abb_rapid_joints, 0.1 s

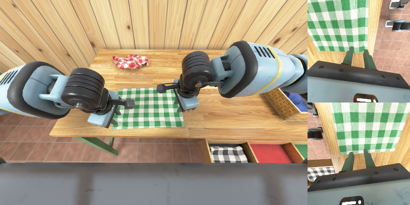R joints 121 34 -93 119 -98 87 -18, 446 -106 873, 13 1 -99, 96 24 13, 30. L joints 110 43 -81 135 -104 97 -14, 392 154 870, 16 1 -99, -96 23 -15, 30. Torso joints 357. Base. Head 0 55. Camera 204 0 1247, 57 0 -82, 0 -100 0
T_ROB_R: MoveAbsJ [121.3,33.7,-92.5,119.5,-98.0,87.0,-17.9], vmax, fine, tool0;
T_ROB_R: g_MoveTo 29.9;
T_ROB_L: MoveAbsJ [109.8,43.3,-81.2,134.7,-103.8,96.8,-14.0], vmax, fine, tool0;
T_ROB_L: g_MoveTo 30.1;
Set_torso [357.4];
Set_base [0.0,0.0,0.0];
Set_head [0.1,55.0];

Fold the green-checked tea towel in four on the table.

T_ROB_R: MoveAbsJ [121.7,30.5,-91.8,111.0,-95.3,87.1,-32.4], vmax, fine, tool0;
T_ROB_R: g_MoveTo 33.9;
T_ROB_L: MoveAbsJ [110.7,40.6,-81.8,135.0,-103.8,97.5,-19.7], vmax, fine, tool0;
T_ROB_L: g_MoveTo 36.1;
Set_base [-0.1,0.0,0.0];
